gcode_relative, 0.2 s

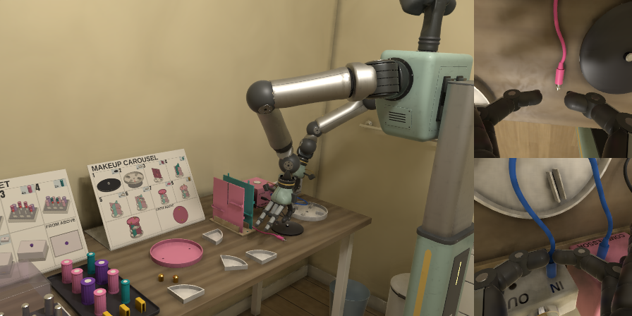R 577 22 834, 9 34 -93, -12 94 33, 2, tips 0 -13 129, 23 89 140, 0 7 129, -23 88 141. L 350 308 846, 3 6 -100, 6 -100 -6, 23, tips 0 21 129, 23 -101 130, 0 -19 130, -23 -103 129. Base. Camera -628 1398 1492, 72 -64 -27, -65 -76 6

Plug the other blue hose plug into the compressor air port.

T1 G91 G1 X-5.0 Y-4.5 Z10.5 A0.0 B0.0 C0.0 S24.4
T1 M100 (thumb) 0.0 -4.3 -0.5
T1 M100 (index) 0.0 4.4 -4.5
T1 M100 (middle) 0.0 7.0 1.2
T1 M100 (ring) 0.0 8.9 -6.6
T2 G91 G1 X-0.3 Y0.1 Z0.1
